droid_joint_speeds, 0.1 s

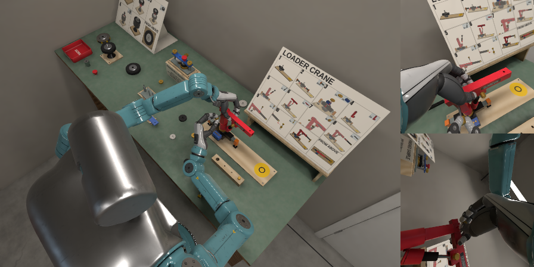R joints 51 4 -90 84 -77 -62 62, 523 117 196, 100 -1 0, 1 71 71, 4, tips 15 36 124, 24 52 126, 6 57 126. L joints 57 21 -36 95 42 -82 50, 581 79 202, -4 -43 -90, -100 2 4, 15, tips 15 -31 124, 24 -61 125, 7 -61 126. Torso joints 350. Base. Camera 78 -275 1043, 35 39 -85, 74 -68 0

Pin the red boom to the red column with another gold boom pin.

[0.03, -0.02, 0.02, -0.09, -0.01, 0.04, 0.07, 1.00, 0.000, 0.000, 0.000, 0.000, 0.000, 0.000, 0.000, 0.000, 0.000, 0.00, 0.00, 0.00, -0.02, 0.00, 0.01, -0.01, 1.00, 0.000, 0.000, 0.000, 0.000, 0.000, 0.000, 0.000, 0.000, 0.000, 0.000, 0.000, 0.000, 0.00]
